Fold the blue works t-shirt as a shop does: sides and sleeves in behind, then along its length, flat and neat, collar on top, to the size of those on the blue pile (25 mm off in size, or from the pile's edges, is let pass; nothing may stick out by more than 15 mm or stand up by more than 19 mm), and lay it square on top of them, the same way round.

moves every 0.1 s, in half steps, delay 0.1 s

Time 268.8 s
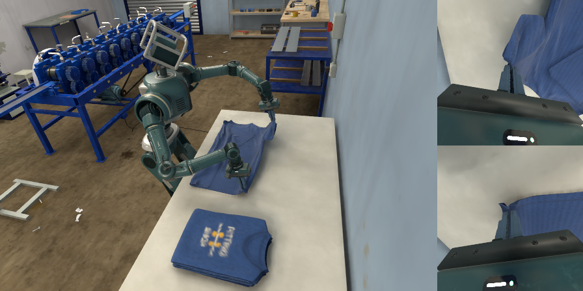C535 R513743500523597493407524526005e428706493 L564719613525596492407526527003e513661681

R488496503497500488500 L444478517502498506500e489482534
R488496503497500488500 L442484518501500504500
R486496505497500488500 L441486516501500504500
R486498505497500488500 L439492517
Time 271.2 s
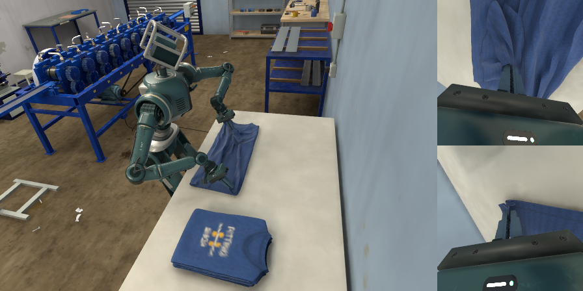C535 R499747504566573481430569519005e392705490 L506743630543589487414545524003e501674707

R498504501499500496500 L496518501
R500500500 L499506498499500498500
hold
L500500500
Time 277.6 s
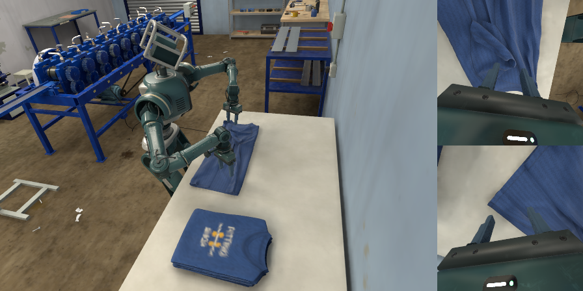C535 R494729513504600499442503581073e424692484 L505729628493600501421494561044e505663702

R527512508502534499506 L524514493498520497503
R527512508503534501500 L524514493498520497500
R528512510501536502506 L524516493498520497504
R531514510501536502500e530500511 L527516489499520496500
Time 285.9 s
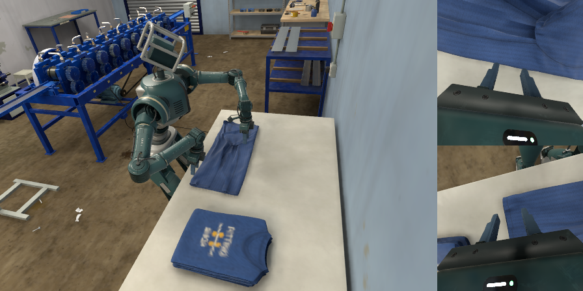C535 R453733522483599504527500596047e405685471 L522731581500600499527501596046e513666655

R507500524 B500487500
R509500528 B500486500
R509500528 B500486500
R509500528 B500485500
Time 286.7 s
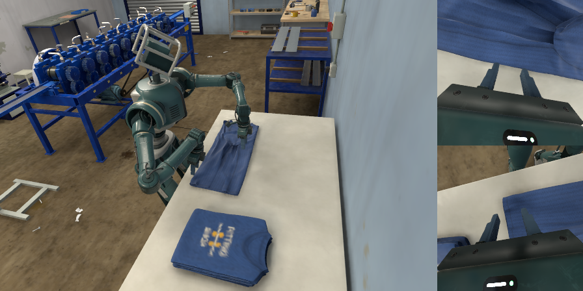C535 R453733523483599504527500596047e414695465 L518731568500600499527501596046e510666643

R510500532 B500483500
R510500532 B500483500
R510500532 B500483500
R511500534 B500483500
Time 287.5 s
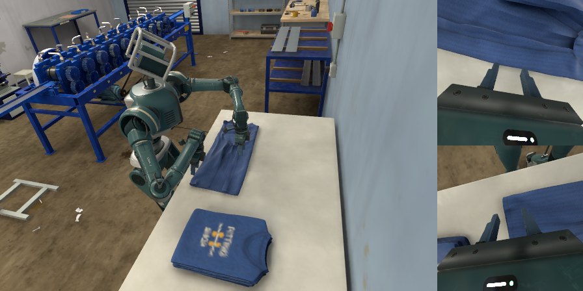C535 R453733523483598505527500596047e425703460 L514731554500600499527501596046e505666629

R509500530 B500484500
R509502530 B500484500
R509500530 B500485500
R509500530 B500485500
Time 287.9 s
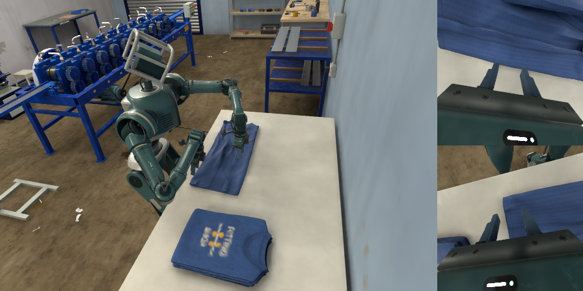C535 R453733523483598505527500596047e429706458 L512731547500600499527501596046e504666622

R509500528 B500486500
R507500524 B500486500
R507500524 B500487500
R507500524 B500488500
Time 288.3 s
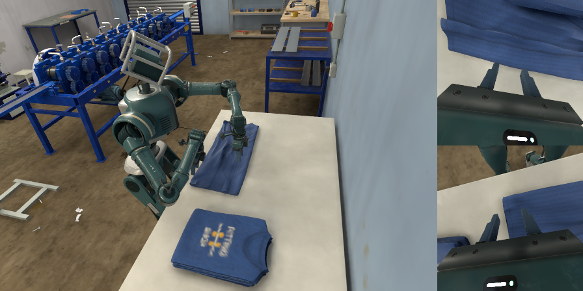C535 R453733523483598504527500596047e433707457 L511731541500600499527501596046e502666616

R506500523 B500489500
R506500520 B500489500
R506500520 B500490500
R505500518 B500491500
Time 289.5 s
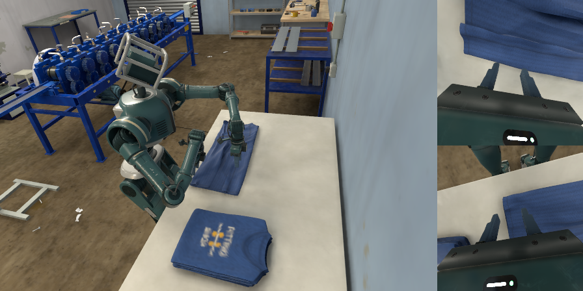C535 R453733523483598505527500596047e438708455 L508731532500600499527501596046e499666606

hold
hold
hold
R500500500498500494500 L498500489
R498502501497500488500e504486492 L495500479
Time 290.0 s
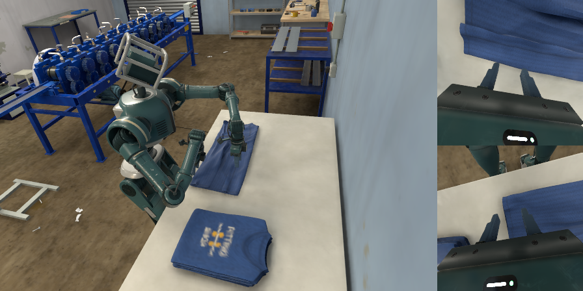C535 R453733523483598505527500596047e438708456 L508731532500600499527501596046e499666606

R498504501495500486500 L493502471
R501504502496500483500e509482492 L491504470
R499506503496500483500e511476488 L492504467
R498508501495500482500e514474488 L491504465
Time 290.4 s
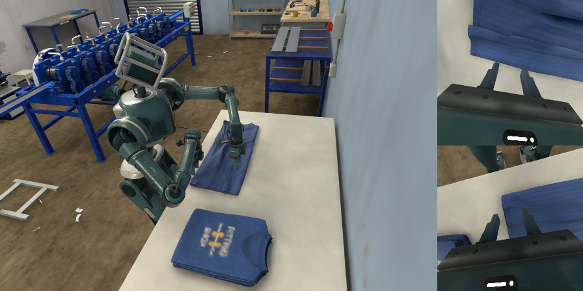C535 R453733523494600502527500596047e439705454 L507731526500600499527501596046e499666600

R498512501495500482500e512478492 L491508465
R498512501496500483500e508486497 L491510465
R499514503494500485500e507490500 L491512465
R498516504495500486500e507492503 L491514465
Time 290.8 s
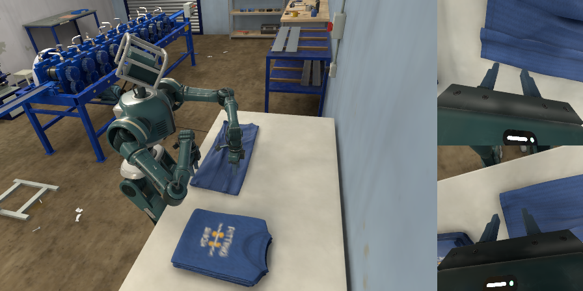C535 R453736523507600498527500596047e441701452 L505733518500600499527501596046e497667592

R498516504497500488500e507492500 L490516468
R497518502497500488500e507494500 L491518470
R497522502498500489500e506496501 L491522470
R498524504499500491500e504496502 L491528470
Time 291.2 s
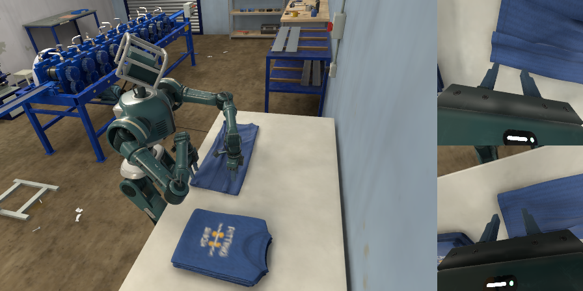C535 R452740524517598495527500596047e443699453 L503736511500600500527501596046e495670585

R499526503498500494500e508490502 L494532473
R498528501498500494500e510484500 L495534479
R498528501e504494499 L495534489
R500528500 L497532495
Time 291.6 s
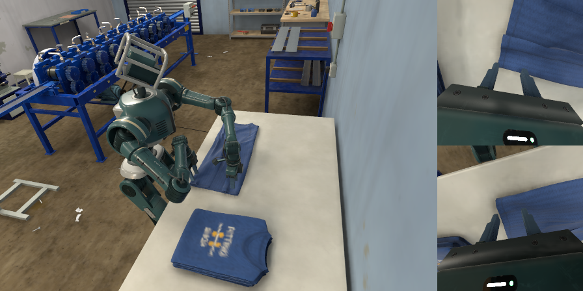C535 R452745525523597493527500596047e445697453 L501743505499600500527501596046e493674578

R500528500 L499530498
R500526500 L502528499
R497524499 L502526499
R500520500 L500522500
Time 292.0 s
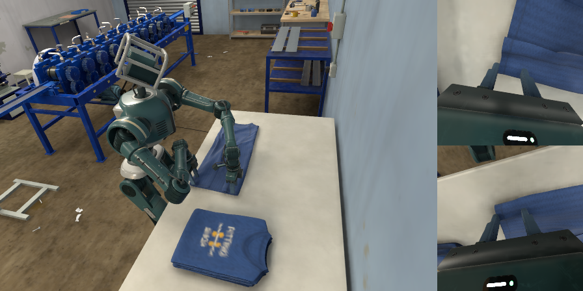C535 R452751525524597493527500596047e443699453 L501750505500600499527501596046e492677577

L498512501
R500504500 L500504500
hold
hold
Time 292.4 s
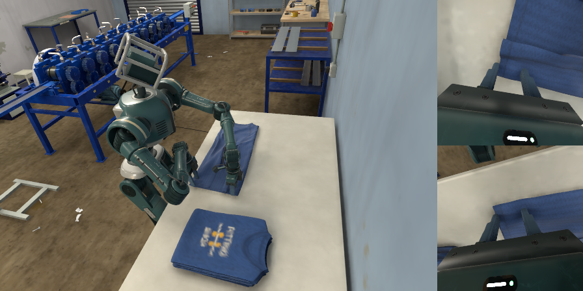C535 R452754525524597493527500596047e443700453 L501753505500600499527501596046e491679577

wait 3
R500504500500500500492 L500500500500500500492
L500502500
hold
L500502500500500500503
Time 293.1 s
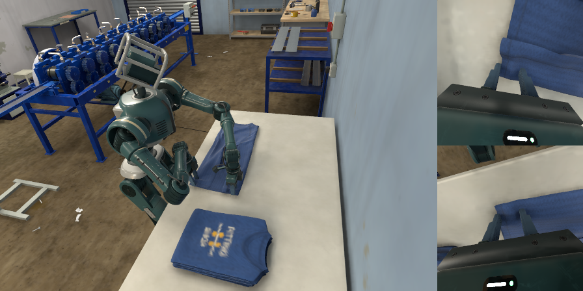C535 R452754525524597493527500596039e443700453 L501753505500600499527501596038e491679577

R500504500501500502495 L500502500500500500496
hold
hold
hold
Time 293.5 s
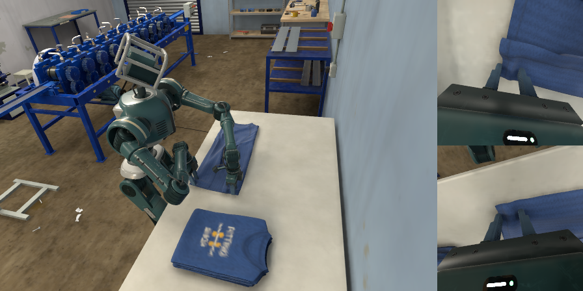C535 R452754525523597494527500596035e443700453 L501753505500600499527501596034e491679577

R501504497500500500494 L500502500500500500494
hold
R500504500
hold
hold
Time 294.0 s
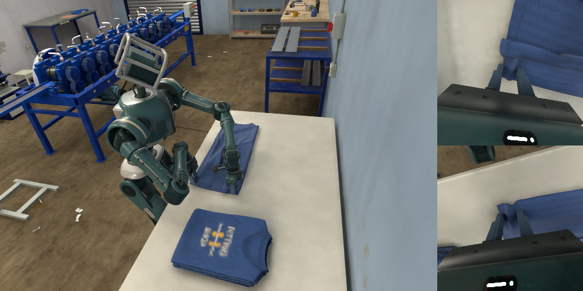C535 R452754525523597494526500596029e443700453 L501753505500600499527501596029e491679577

R500504500500500500494 L502502499500500500495
hold
hold
hold
R499504498500500500495 L500502500500500500494
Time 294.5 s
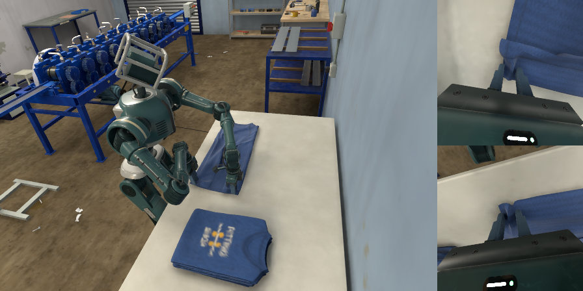C535 R452754525523597494526500596024e443700453 L501753505500600499527501596024e491679576

hold
hold
hold
R502504499500502500494 L500500500500500500495
hold
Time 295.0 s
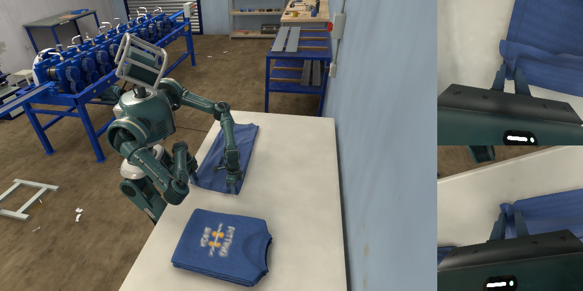C535 R452754525524597494526500596019e443700453 L501753505500600499527501596019e491679577

R500504500
hold
hold
R500504500500500500495 L500502500500500500495
hold
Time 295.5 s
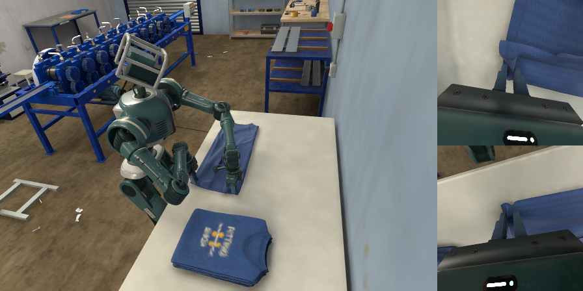C535 R452754525524597493527500596011e443700453 L501753505500600499527501596010e491679577

hold
hold
R500504500501500502496 L500502500500500500497
hold
R499504498498500501500 L500502500500500500503
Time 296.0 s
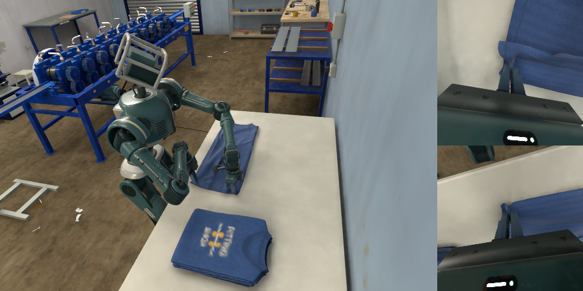C535 R452754525523597494527499596006e443700453 L501753505500600499527501596004e491679577

L500502500500500500495
hold
R499504498500500500490
hold
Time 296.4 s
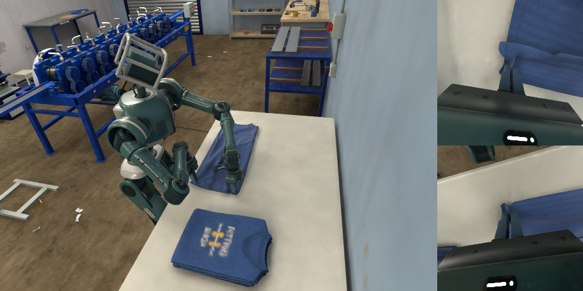C535 R452754525524597493527500596004e443700453 L501753505500600499527501596003e491679577

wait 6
R501496502 L502494503
R503488505 L503484508
R504480509 L503476512
R506474513503500501500 L503472515
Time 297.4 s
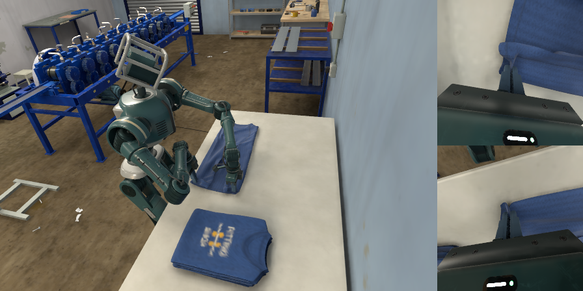C535 R452752525523597493527500596004e443700454 L501752505500600499527501596003e492678578

R507472514 L502470518
R507470517502500499500e519486514 L505468521501500502500
R510468522503500498500e528472517 L505466525
R514466524503500498500e532464519 L505464528501500502500
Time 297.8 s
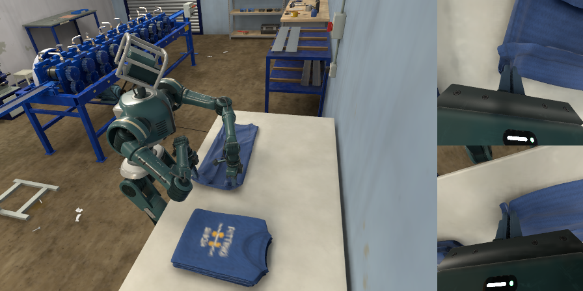C535 R453746529524597495527499596004e447698457 L502745509500600499527501596003e494674582

R514466527504500495500e530470523 L505462533501500504500
R513466530504500495500e531468525 L506462537502500506500
R514466531504500495500e532462529 L507462539502500506500
R516466535504500492500e529468531 L507462539502500506500
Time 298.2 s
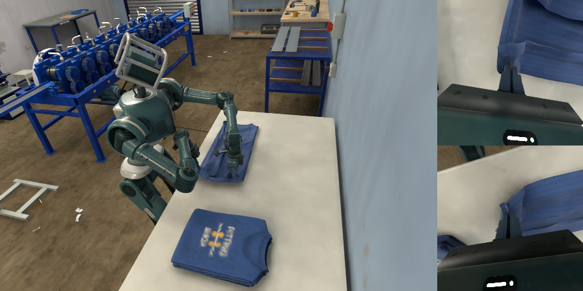C535 R456739534527596497527495596004e454690462 L503737516497600500527501596003e497670590

R516466538506500491500e521480531 L508464543503500505500
R516468538505500494500e523472530 L508464543503500505500
R516470535504500495500e524460532 L508466540
R515470533504500495500e520466530 L508468540
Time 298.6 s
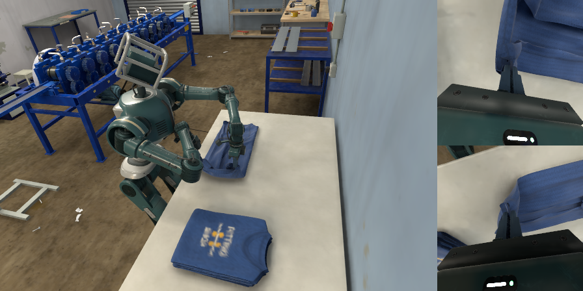C535 R460731542532595501527490596004e459684469 L504728526494600501528501596003e498665599

R514472534504500495500 L508472540501500502500
R514474534505500497500 L509474538
R513476533505500497500 L508474536499500503500
R511478531505500497500 L506476534
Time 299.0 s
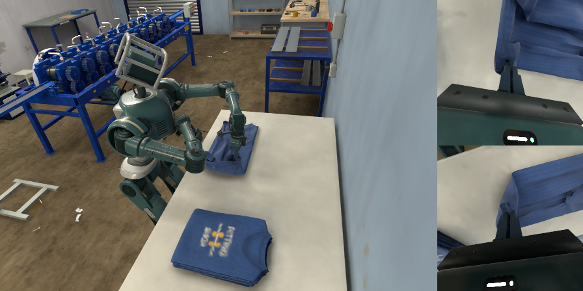C535 R463725550535594503526487596004e463678475 L506722534493600501527501596003e499662607

R510480529 L508480533501500502500
R512482528503500498500 L509482530
R510486525 L506484527
R506488520503500498500 L505488521
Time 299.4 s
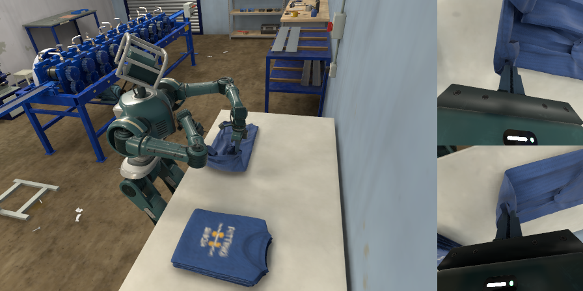C535 R465721557536593506526484595004e465677481 L508717542491600501528501596003e498660614

R503492512 L503494512
R502498503
L500500500
hold
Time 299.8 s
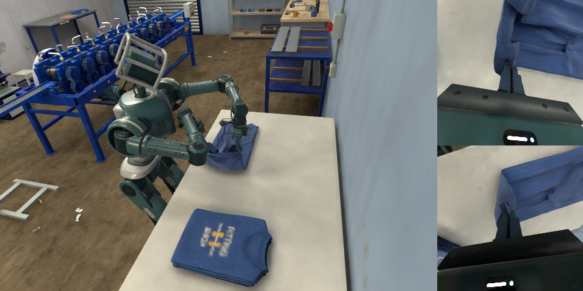C535 R466719559537593507526482595004e465676483 L508715545491600501528501596003e498659617

hold
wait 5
B500502500
B500505500
B500509500
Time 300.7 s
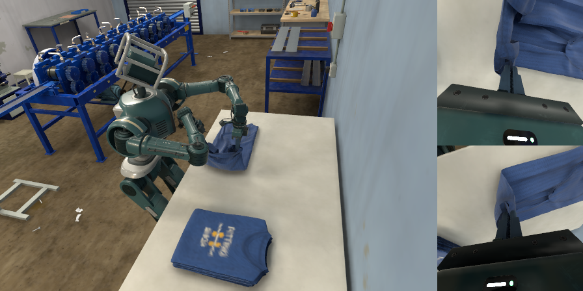C535 R466719559537593507526482595004e465676483 L508715545491600502528501596003e498659617

B500512500
B500516500
B500519500
B500521500
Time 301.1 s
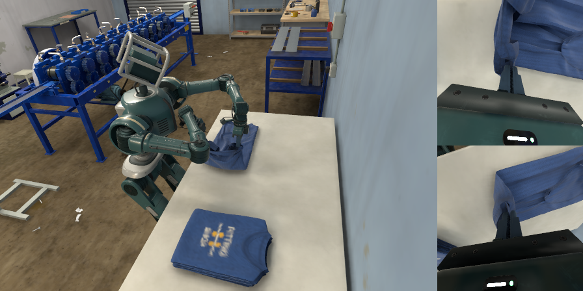C535 R468719564537593507526482595004e467676488 L510715550491600502528501596003e500659622

B500524500
B500527500
B500529500
B500531501
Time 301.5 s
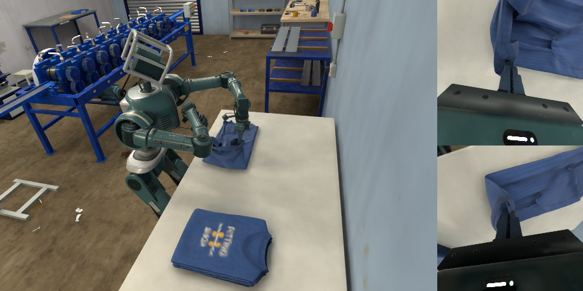C535 R470719574537593507526482595004e470676498 L513715560491600502528501596003e502659632

B500533501
B500535500
B500536500
B500537500
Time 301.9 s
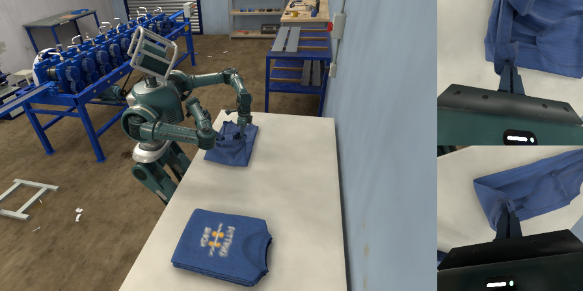C535 R474719589537593507526482595004e474676512 L517715574491600501527501596003e506659646

B500538500
B500539500
B500539500
B500538500
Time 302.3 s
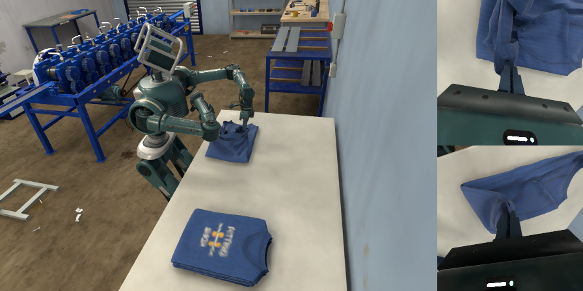C535 R479719605537593507526482595004e478676529 L521715590491600502527501596003e511659663

B500537500
B500537500
B500536501
B500535501
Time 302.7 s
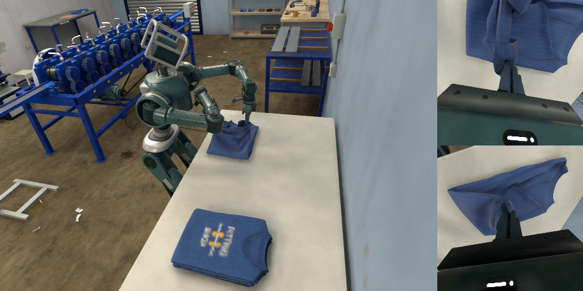C535 R484719621537593507526482595004e483676545 L526715606491600502527501596003e515659679

B500533500
B500531500
B500528500
B500526500
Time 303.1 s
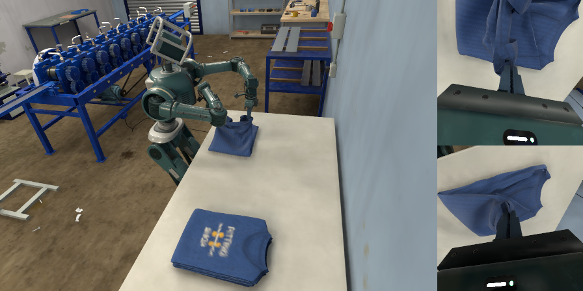C535 R488719635537593507526483595004e487676559 L530715621491600501527501596003e519659693

B500523500
B500521500
B500518500
B500515500
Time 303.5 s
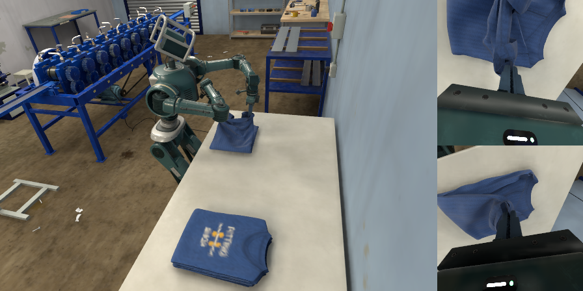C535 R490719645537593507526483595004e490676569 L533715631491600501527501596003e522659703

B500511500
B500507500
B500504500
hold
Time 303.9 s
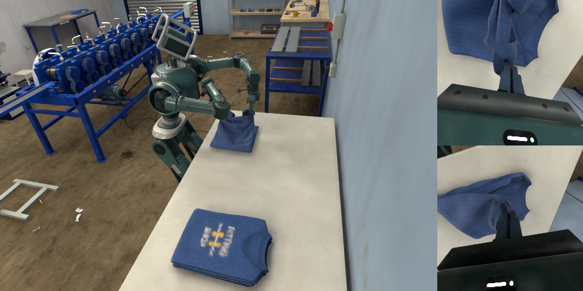C535 R492719650537593507526483595004e491676574 L534715636491600501527501596003e524659708

hold
hold
hold
hold
